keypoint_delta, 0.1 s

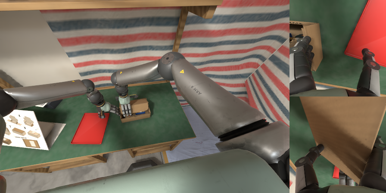R -144 634 433, -2 100 7, 21 8 -97, 104, tips 0 -45 145, 23 77 145, 0 77 145, -23 78 145. L -271 664 374, 11 99 2, -97 11 -20, 126, tips 0 73 145, 23 -72 147, 0 -72 147, -23 -72 146. Base. Head -10 50. Camera 1488, 0 77 64, 100 0 0

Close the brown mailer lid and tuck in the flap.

R502504494503499490496502520t500514499i500497501m500499501r500495502 L503505500498497500490505497t500499500i500503501m500502501 B500500500
